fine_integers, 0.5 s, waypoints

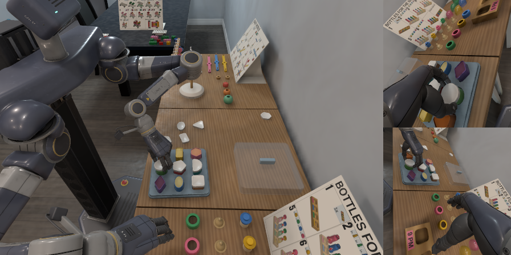R 400 -361 212, 0 0 -100, 50 86 0, 96, tips 15 -12 123, 21 106 124, 4 106 125, -13 107 122, -28 104 102. L 312 -19 60, 2 -1 -100, -87 49 -3, 46, tips 15 -16 124, 23 -77 125, 6 -77 125, -10 -43 56, -22 -42 51. Camera 564 -514 759, -17 71 -68, 97 22 -2
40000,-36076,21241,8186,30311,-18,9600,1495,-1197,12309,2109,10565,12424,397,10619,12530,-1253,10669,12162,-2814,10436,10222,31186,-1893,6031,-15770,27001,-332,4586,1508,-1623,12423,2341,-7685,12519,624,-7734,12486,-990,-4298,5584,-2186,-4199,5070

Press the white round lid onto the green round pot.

40005,-36089,21236,8186,30306,-32,9600,1493,-1193,12310,2112,10562,12425,393,10616,12531,-1256,10666,12164,-2816,10434,10224,31226,-1874,5726,-15866,26971,-313,3117,1627,-3348,12118,2248,-6863,12415,618,-6952,12342,-1002,-4322,5574,-2150,-4200,5061
